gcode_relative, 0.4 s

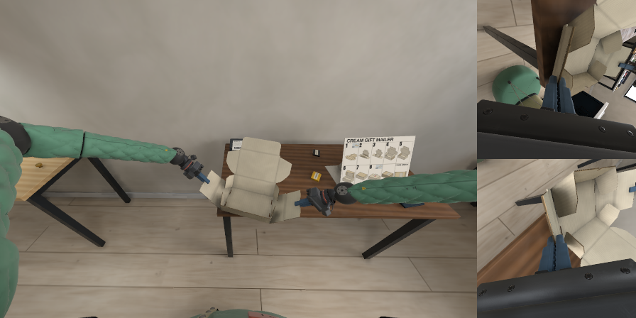R 569 -285 111, 21 68 -70, 20 67 71, 2. L 709 170 112, -20 -68 -71, -20 -68 70, 2. Base. Head 0 41. Camera 147 -2 778, 75 0 -67, 0 -100 0

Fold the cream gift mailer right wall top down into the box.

T1 G91 G1 X31.9 Y11.4 Z14.8 A-8.1 B2.4 C3.9 S0.2
T2 G91 G1 X-9.5 Y-13.0 Z15.1 A8.0 B-2.1 C3.9 S0.0
